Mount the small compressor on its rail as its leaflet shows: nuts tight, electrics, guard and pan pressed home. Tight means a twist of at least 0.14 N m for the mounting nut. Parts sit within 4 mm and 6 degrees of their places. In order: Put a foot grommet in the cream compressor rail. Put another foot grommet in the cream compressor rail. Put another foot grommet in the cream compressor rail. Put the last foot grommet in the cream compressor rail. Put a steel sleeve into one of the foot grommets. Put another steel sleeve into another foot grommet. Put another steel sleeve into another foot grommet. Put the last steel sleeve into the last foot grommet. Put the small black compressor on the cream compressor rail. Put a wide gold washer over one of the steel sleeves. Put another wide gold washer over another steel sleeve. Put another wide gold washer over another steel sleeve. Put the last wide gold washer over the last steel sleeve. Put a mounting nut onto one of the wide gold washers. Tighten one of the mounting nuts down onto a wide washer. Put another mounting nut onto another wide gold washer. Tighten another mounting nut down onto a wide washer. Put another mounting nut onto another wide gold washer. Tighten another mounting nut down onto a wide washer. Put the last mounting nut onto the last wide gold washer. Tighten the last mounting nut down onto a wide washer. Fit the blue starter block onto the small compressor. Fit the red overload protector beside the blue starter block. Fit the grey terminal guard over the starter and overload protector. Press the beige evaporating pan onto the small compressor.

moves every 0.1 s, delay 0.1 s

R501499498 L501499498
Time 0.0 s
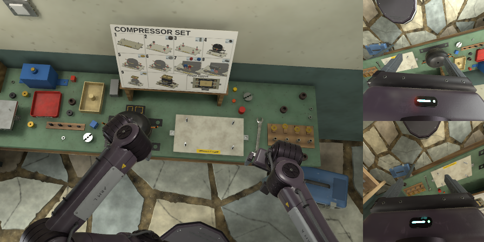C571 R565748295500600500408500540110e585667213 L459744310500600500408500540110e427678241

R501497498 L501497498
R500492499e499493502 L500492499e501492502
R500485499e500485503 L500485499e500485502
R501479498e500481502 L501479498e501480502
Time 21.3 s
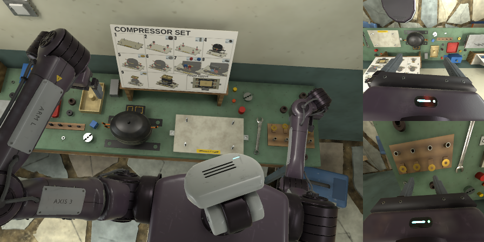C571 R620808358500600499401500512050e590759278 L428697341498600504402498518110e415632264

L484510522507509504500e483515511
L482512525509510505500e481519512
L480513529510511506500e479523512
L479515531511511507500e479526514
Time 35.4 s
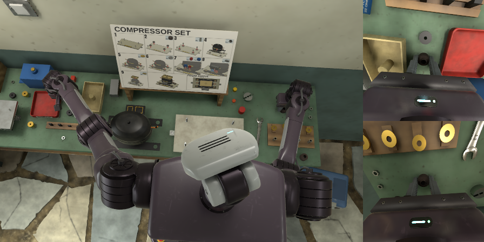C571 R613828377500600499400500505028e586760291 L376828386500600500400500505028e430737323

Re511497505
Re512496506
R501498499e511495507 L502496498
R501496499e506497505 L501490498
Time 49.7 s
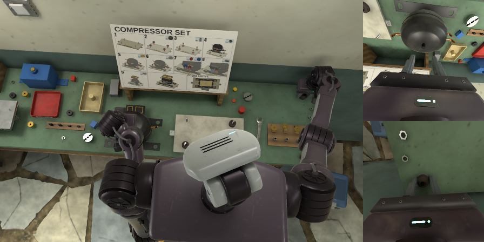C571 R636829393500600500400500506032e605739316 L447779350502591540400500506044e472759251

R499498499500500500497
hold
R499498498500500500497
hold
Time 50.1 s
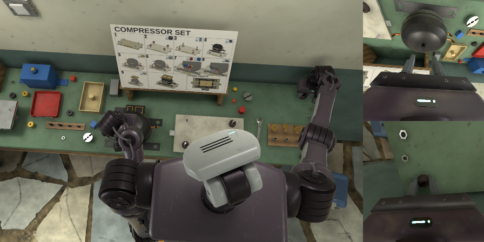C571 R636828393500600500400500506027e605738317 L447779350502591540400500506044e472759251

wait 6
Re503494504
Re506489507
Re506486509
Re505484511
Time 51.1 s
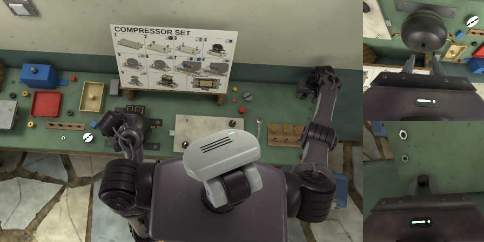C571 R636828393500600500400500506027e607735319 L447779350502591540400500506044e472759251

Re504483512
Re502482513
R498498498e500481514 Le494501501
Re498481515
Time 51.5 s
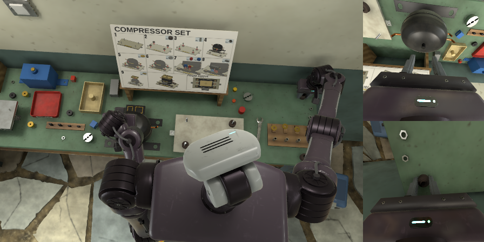C571 R636829393500600500400500505027e609727324 L447779350502591541400500506044e472759251

R498492498e499484511
R499484497e502489505
R499474497501500500500
R495468493
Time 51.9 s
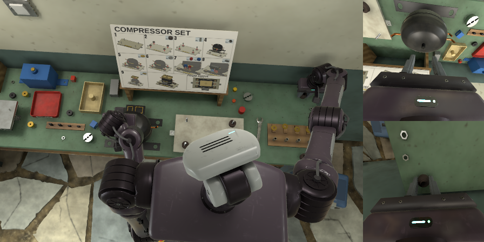C571 R636824393500600500400500506027e611722326 L447779350502591540400500506044e472759251

R485472488
R474483483
R467490482501500500500e513517475
R462495481
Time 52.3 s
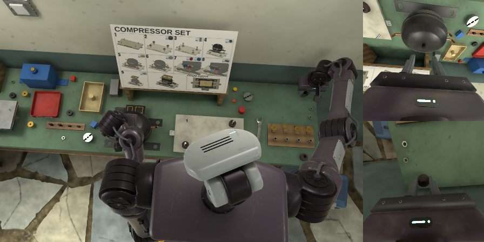C571 R631815389500600500400500506027e618728317 L447779350502591540400500506044e472759251

R459497480501500500500
R459497481
R461497482501500501500
R461497482502500501500
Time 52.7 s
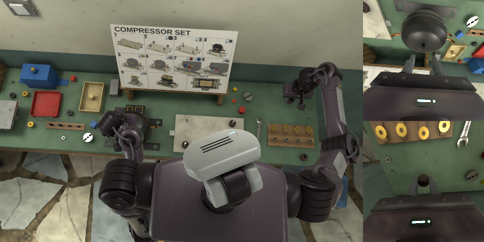C571 R611813380500600502400500506027e621737305 L447779350502591540400500506044e472759251

R460497480e504505490
R461497480501500500500e506499495
R462497480501500500500e504498497
R460497480501499500500e502499499
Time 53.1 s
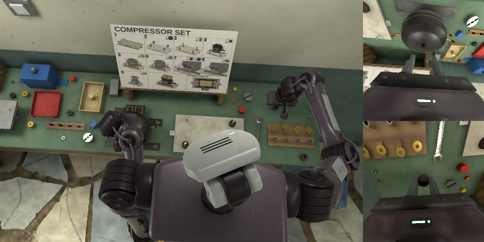C571 R594813372500600505400500506027e623738301 L447779350502591540400500506044e471760251

R461497481501499500500e499500501
R461497481501500500500e498499504
R460497482502500500500e498495509
R460498483e497494514
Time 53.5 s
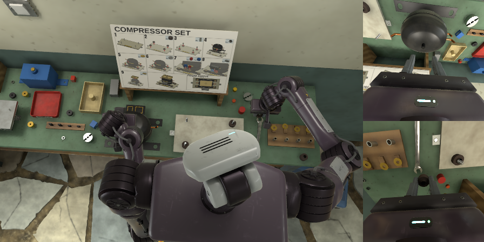C571 R577812363501600507400500506027e622737302 L447779350502591540400500506044e472759251

R459498487e488499516
R458498493e481502520
R457498498e477498526
R457499501499500501500e473496529
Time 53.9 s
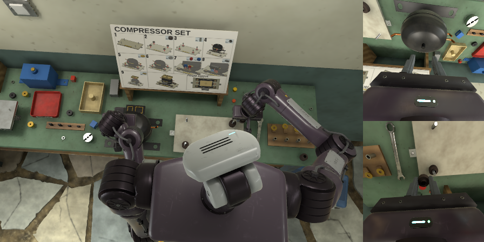C571 R561811359501600508400500505027e618737308 L447779350502591541400500506044e471759251

R456499503499500501500e470495528
R457499503499500500500e468495526
R457498502499500500500e466491526
R457498502e464493522
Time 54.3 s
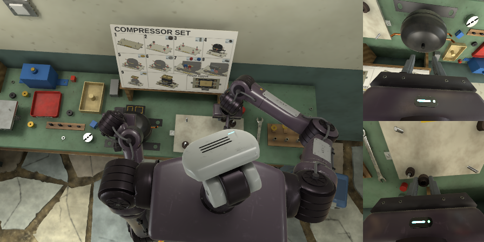C571 R539811361500600506400500505027e601733323 L446779350502591540400500506044e471760251

R457498503e462497516
R457499502499500500500e460497513
R458500501498500501500e459489515
R458500501497500501500e459485515
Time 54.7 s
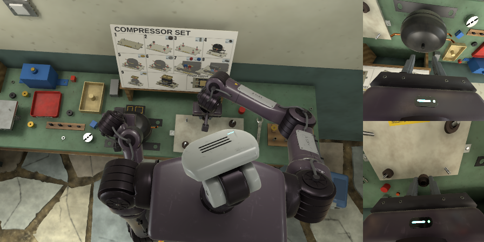C571 R522811362500600505400500506027e588732329 L446779350502591540400500506044e471760251

R465499501497500500500e462489509
R475499499497500500500
R487499498
R496499499
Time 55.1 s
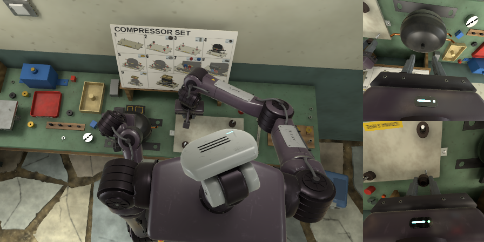C571 R506811363500600500400500506027e571728333 L446779350502591540400500506044e471760251

R501499499500500501500 L502499498
hold
hold
hold
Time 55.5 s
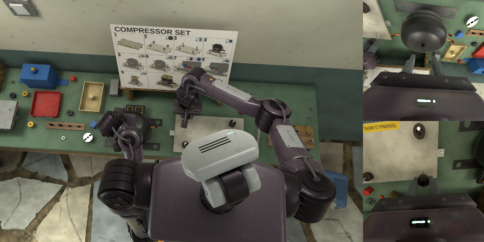C571 R505811363500600500400500506027e570728333 L446779350502591540400500506044e472760251

hold
R502500499
R503500499
hold
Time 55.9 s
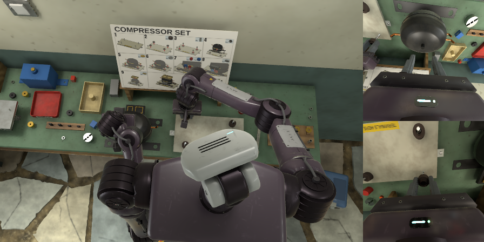C571 R505811363500600500400500506027e570728333 L446779350502591540400500506044e472760251

hold
hold
R501503499
R501507499
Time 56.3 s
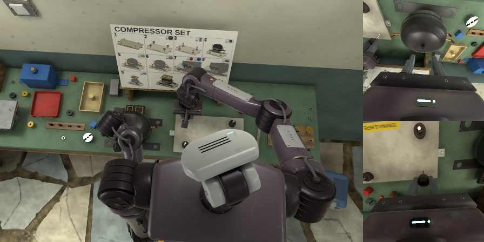C571 R505812363500600500400500506027e570728332 L446779350502591540400500506044e472760251

R502507498
R502505498
R501506499
R501509499
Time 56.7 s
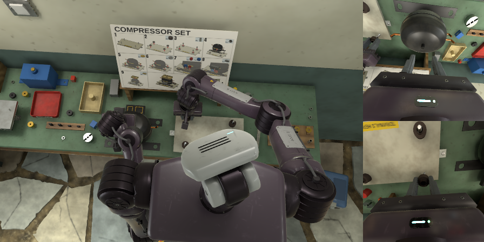C571 R505815362500600500400500506027e570729332 L446779350502591540400500506044e472760251

R501510499
R500510499
R500509499
R500509499
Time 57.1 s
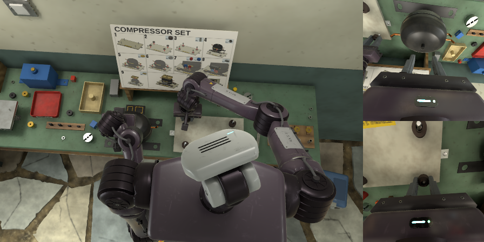C571 R505820363500600500400500506027e569730331 L446779350502591540400500506044e472760251

R501510499
R501509499
R501507499
R501505498
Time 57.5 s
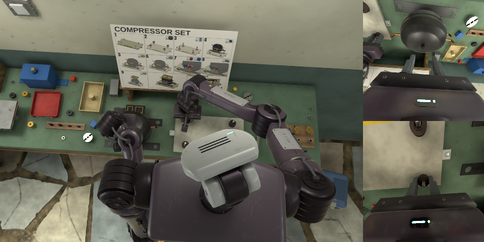C571 R505824363500600500400500506027e568732330 L446779350502591540400500506044e472760251

hold
R501500499
hold
hold
hold
R501501498500500500517
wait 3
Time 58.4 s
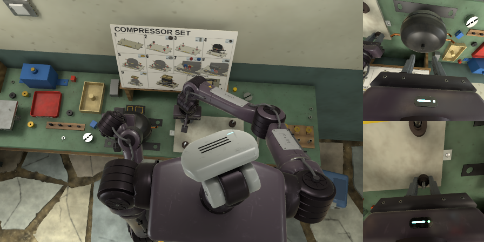C571 R505825362500600500400500506027e567732329 L446779350502591540400500506044e472760251

hold
hold
hold
hold
hold
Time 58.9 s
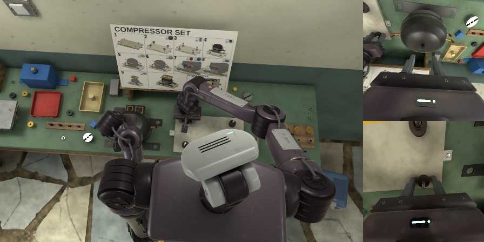C571 R505825362500600500400500506044e567732329 L446779350502591540400500506044e472760251

hold
hold
R501498499
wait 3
R502493499
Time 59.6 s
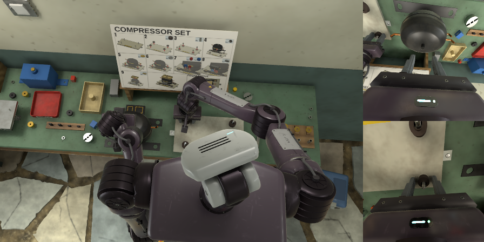C571 R505825362500600500400500506044e568732329 L446779350502591540400500506044e472760251

R502484499
R504474499
R508470497
R517475494501500500500e523491506
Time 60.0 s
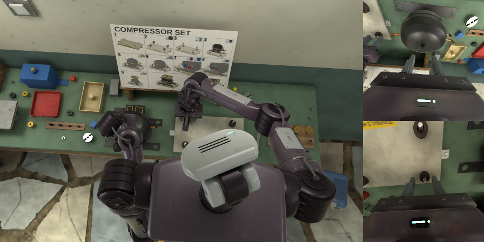C571 R507815362500600500400500506044e572730331 L446779350502591540400500506044e472760251

R528485491502500500500e533488507
R536493488503500500500e539486506
R540498486503500500500e541491499
R541499485502500500500e541497493
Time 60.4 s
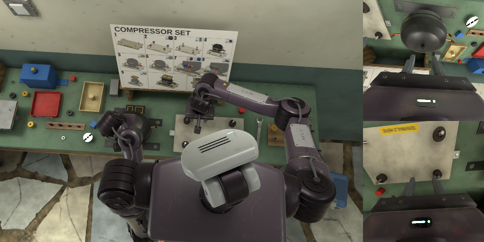C571 R521811357500600504400499506044e590725333 L446779350502591540400500506044e472759251

R541499485502500500500
R541498486503500499500
R540498487503500499500
R539499487502500500500
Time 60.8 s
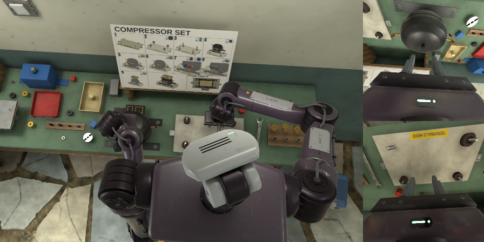C571 R539810351500600509400500506044e608724326 L446779350502591540400500506044e471760251

R540500486502500500500
R540500486502500500500e536490478
R540500487e534487476
R540500487501500500500e533490471
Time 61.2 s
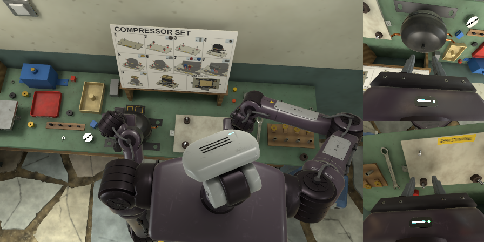C571 R557810346500599511400499506044e625720316 L446779350502591540400500506044e472760251

R541501486e531491468
R541501486
R540500487
R540500486
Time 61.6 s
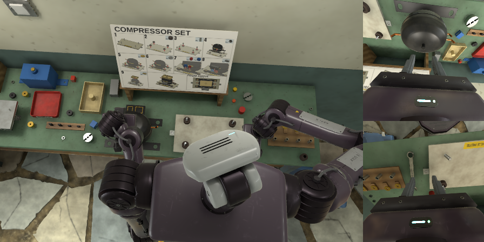C571 R576811340500599512400499506044e638715301 L447779350502591541400500506044e471760251

R540500487499500500500
R540501487
R539501487
R539500487
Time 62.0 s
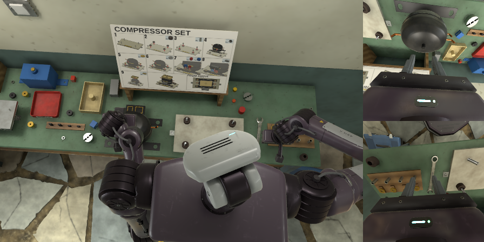C571 R594812334500599511400499506044e647706286 L447779350502591540400500506044e471760251

R540500487
R540500487
R539500487
R539501487499500500500
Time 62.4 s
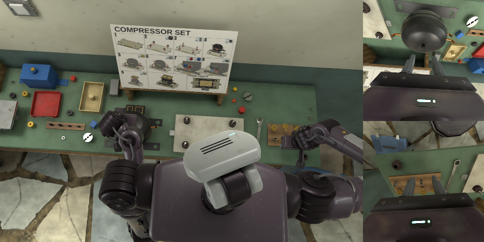C571 R610812330500599511400499506044e650700277 L447779350502591541400500506044e471760251

R538503488497500500500
R535509490494500500500
R531514493493500500500
R520515495494500500500
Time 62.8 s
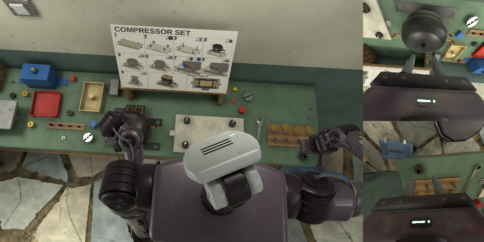C571 R629816325499600503400499506044e650696271 L447779350502591541400500506044e471760251

R508512497
R501506498499500499500
R499501498
hold
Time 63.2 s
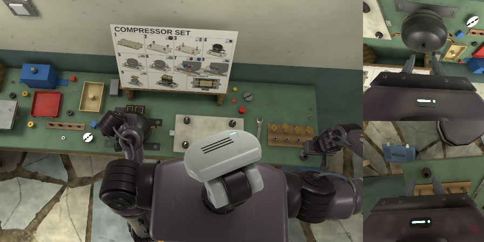C571 R631820324500600500400500505044e650698273 L447779350502591540400500506044e471760251

hold
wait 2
R498499500
R497499500
hold
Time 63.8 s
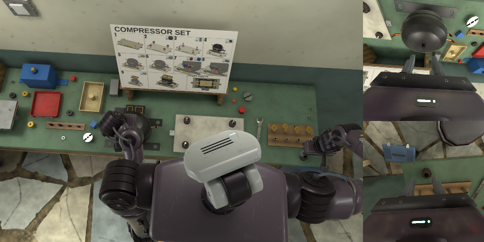C571 R631820324500600500400500505044e650698274 L447779350502591540400500506044e471760251

hold
hold
R497502498
R494505497
R494507497
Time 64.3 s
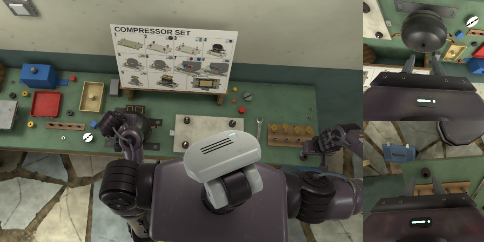C571 R630821324500600500400500505044e650699274 L447779350502591540400500506044e471760251

R494506498500500500500
R496506498
R498506498
R499508498
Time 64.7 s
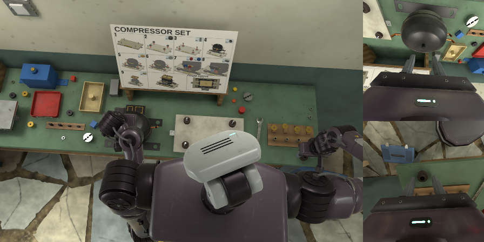C571 R628824323500600500400500505044e650701275 L447779350502591540400500506044e471760251

R499510499e498504508
R499509499
R500506500
R499503499
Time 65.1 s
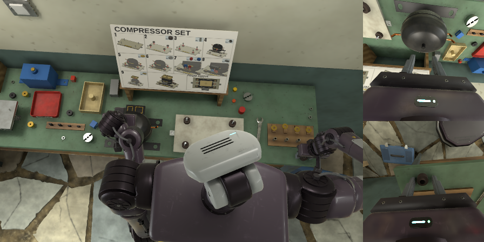C571 R628828323500600500400500505044e649702278 L447779350502591540400500506044e472759251

R499500500
hold
R499499499
R499499499500500500497
hold
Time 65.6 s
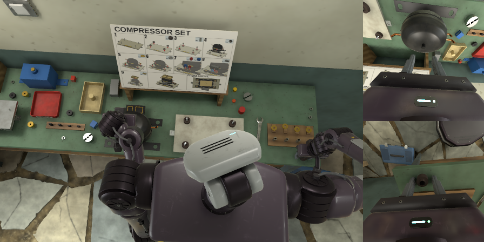C571 R628829323500600500400500505044e649703278 L447779350502591541400500506044e472759251

hold
R499499499500500500497
hold
R499499499500500500497
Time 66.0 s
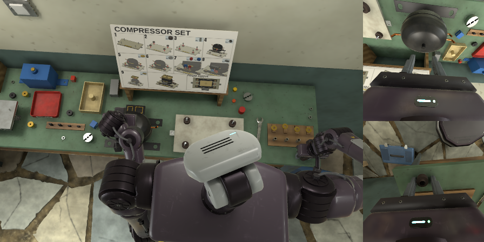C571 R628829323500600500400500505038e649703278 L447779350502591540400500506044e472759251

hold
R500499499500500500497
hold
R499499499500500500497
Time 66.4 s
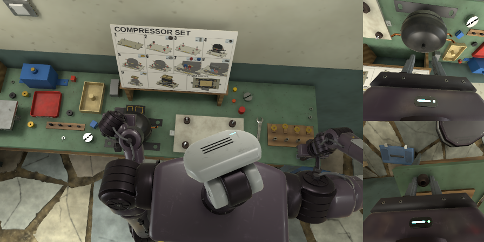C571 R628829323499600500400499505032e649703278 L447779350502591540400500506044e472759251

hold
R499499499500500499497
hold
R499499500500500500497
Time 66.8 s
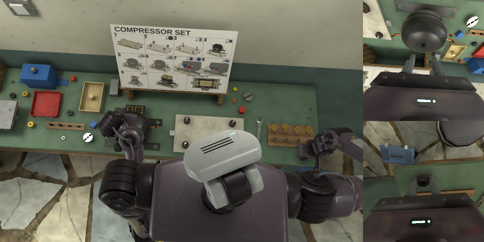C571 R628829323500600500400500505029e649703278 L447779350502591540400500506044e472759251

hold
R499499499500500500497
hold
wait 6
R499493499
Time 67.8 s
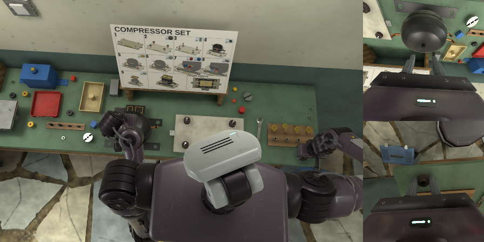C571 R628829323500600499400500505029e649703278 L447779350502591540400500506044e472759251

R499486499
R498477499
R495471499
R488474501
